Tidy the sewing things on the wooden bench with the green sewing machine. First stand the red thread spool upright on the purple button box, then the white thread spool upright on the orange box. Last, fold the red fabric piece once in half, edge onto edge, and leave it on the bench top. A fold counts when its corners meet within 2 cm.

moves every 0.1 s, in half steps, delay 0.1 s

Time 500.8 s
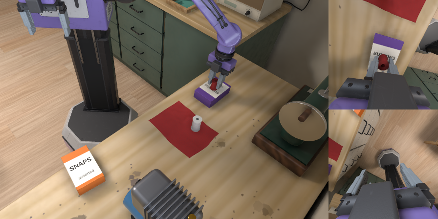C549 R418611423500600500400500500094e346555465 L557674440495600493424500565028e498566464

L500500500500500500539
hold
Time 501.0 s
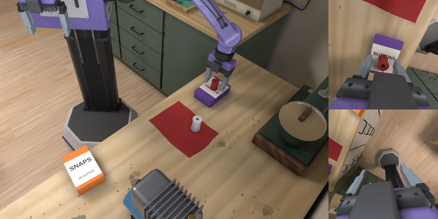C549 R418611422500600500400500500094e346555465 L557674440495600493424500565069e498566464

hold
hold
R486500501 L498482499497500503500
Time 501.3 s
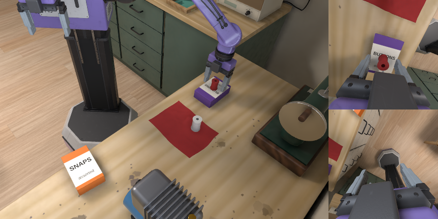C549 R418611422500600500400500500094e346555465 L557674440494600494424500565069e498567464

R470500500 L497462495492500506500
R449498500 L489440479486500509500
